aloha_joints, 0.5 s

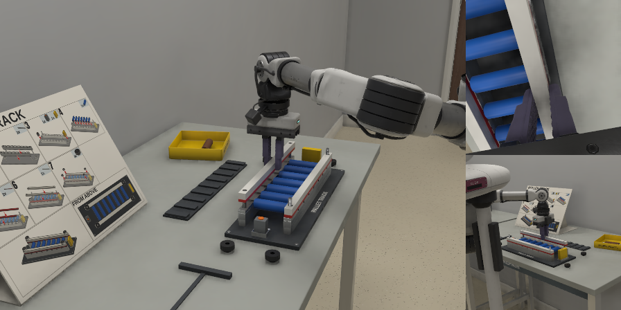R joints -42 107 84 112 72 89 -136, 670 -126 898, 0 0 -100, 91 -42 0, 15. Torso joints 531. Base. Camera 812 1077 1354, -4 -94 -34, -100 4 -1
[-0.732, 1.865, 1.474, 1.954, 1.260, 1.547, -2.375, 0.14, 0.531, 0.000, 0.000, 0.000]

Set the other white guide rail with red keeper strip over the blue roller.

[-0.729, 1.857, 1.490, 1.962, 1.272, 1.536, -2.380, 0.00, 0.531, 0.000, 0.000, 0.000]
